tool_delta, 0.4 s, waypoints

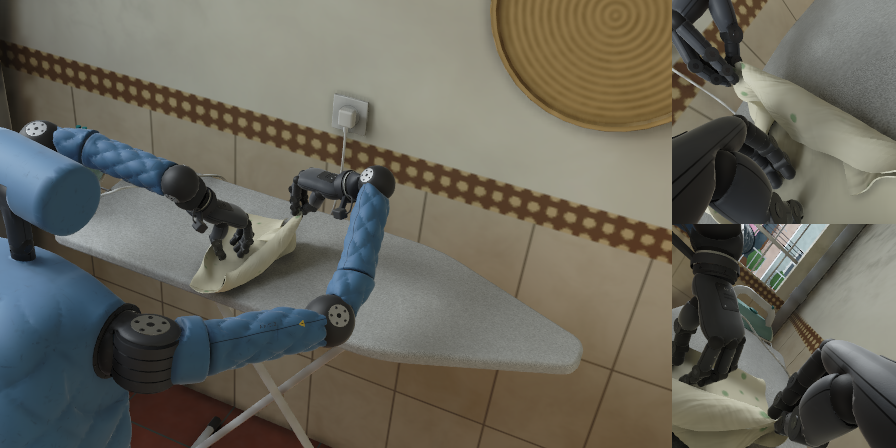R -13 951 1441, -34 91 26, -73 -42 54, 0, tips 11 40 123, 23 46 124, 6 53 126, -13 48 121. L -147 1033 1387, -4 100 7, -86 0 -50, 21, tips 16 -28 123, 25 -65 125, 6 -66 124, -14 -66 121. Camera 1930, 4 56 83, 100 -7 0

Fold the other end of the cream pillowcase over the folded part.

R513462493498503490500t509529487i498485493m500489494r499500500 L500501503500500500501t500501500i500500499m500499500r500500500
